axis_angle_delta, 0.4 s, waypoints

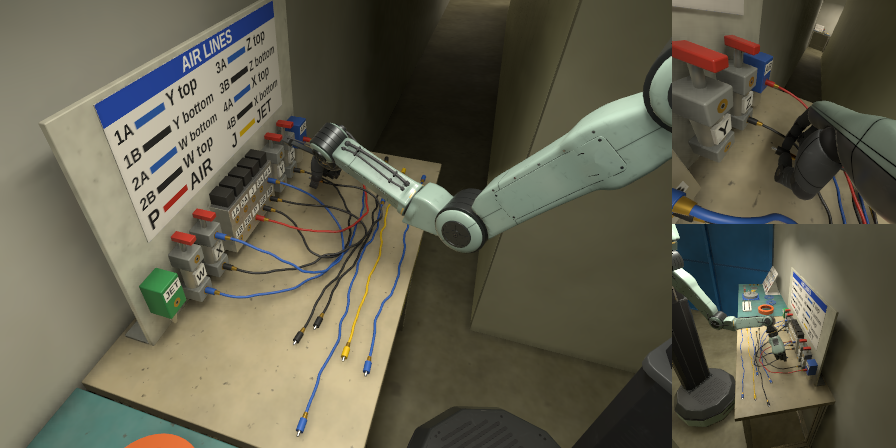R 752 184 65, 25 21 -95, 64 -77 0, 0, tips 21 46 128, 25 71 131, 8 54 75, -14 52 67. Base. Camera -136 604 762, 66 -36 -66, -48 -88 0

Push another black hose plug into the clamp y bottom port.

position: 1.5 2.7 -2.7; rotation: 0.08 -0.03 1.00 3.1; thumb: 0.5 2.1 -1.3; index: 0.4 -2.1 -1.3; middle: 0.0 0.0 0.0; ring: 0.0 0.0 0.0
base: 0.0 0.0 0.0
